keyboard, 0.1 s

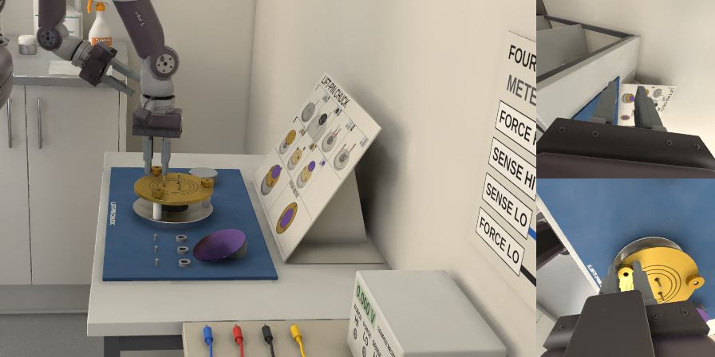R -186 555 1502, 0 100 0, 100 0 1, 23. L -296 481 1873, 89 45 -8, 45 -89 -3, 30. Base. Camera 642, 3 35 94, 100 -8 0

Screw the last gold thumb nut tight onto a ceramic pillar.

R> e12 x6
